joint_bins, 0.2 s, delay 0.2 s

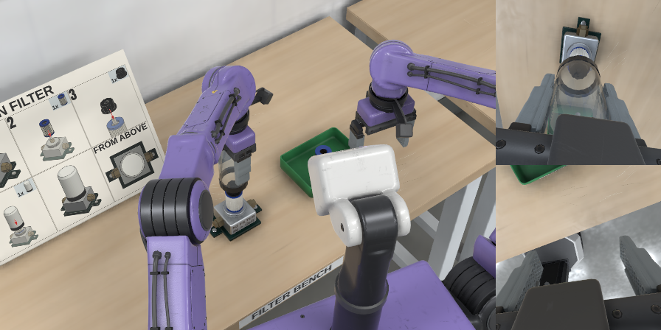R joints 163 44 23 108 -21 -92 57, 459 -297 203, 0 0 -100, 0 -100 0, 94. L joints 135 -14 32 62 12 -87 162, 552 -29 173, 0 0 -100, 98 18 0, 56. Torso joints 655. Base. Camera -369 321 1300, 61 -25 -75, -40 -92 -2

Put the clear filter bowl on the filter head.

128 128 128 128 128 128 128 254 125 126 126 131 125 136 125 123 128 128 128 128
